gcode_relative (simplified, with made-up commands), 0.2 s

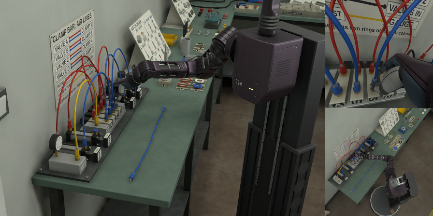R 359 -527 108, 49 11 -87, 24 -97 1, 9, tips 13 24 105, 13 55 105, 6 36 60, -8 33 55, -18 32 50. Base. Camera 1131 990 924, -50 -74 -45, -84 55 3

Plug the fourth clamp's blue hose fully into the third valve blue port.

G91 G1 X0.4 Y0.1 Z3.0 A0.0 B0.0 C0.0 S2.2
M100 (thumb) -0.9 6.3 0.3
M100 (index) 0.0 -4.1 0.3
M100 (middle) -1.0 -0.1 1.1
